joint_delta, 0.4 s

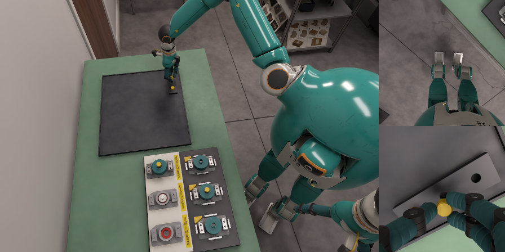R joints 55 136 -107 98 -44 44 -71, 78 -686 58, 0 1 -100, -94 -34 0, 9, tips 0 -13 145, 12 12 146, -12 13 146. L joints 108 52 -52 109 -66 110 -2, 363 85 307, 0 0 -100, 0 -100 0, 126, tips 0 75 145, 12 -74 147, -12 -74 147. Torso joints 470. Base. Camera 646 -100 916, -41 -34 -85, -64 76 1

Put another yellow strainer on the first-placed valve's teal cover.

R497514516501500518500491t500502499i500498499m500499500
